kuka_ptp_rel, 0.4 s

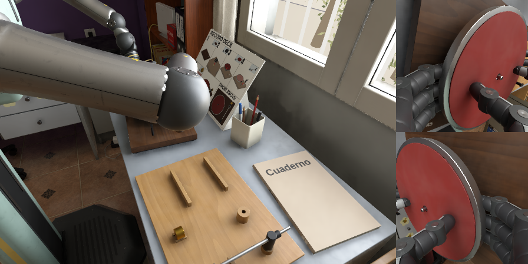R joints 72 30 -96 100 -44 1 -122, 466 64 82, -6 61 -79, 8 -78 -62, 24, tips 0 -17 143, 23 23 146, 0 24 146, -23 24 146. L joints 84 69 -115 110 -34 16 -134, 451 216 81, 7 -63 -77, 8 -77 64, 23, tips 0 18 144, 23 -22 147, 0 -23 146, -23 -22 146. Torso joints 722. Base. Camera 260 -687 592, 34 70 -63, 90 -44 0

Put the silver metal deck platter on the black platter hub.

R: PTP_REL {A1 -0.40, A2 -0.29, A3 -0.23, A4 -0.72, A5 0.36, A6 0.00, A7 -0.55}
R: GRIP(8.8)
L: PTP_REL {A1 -0.47, A2 -0.23, A3 -0.12, A4 -0.32, A5 0.44, A6 -0.11, A7 -0.23}
L: GRIP(8.8)
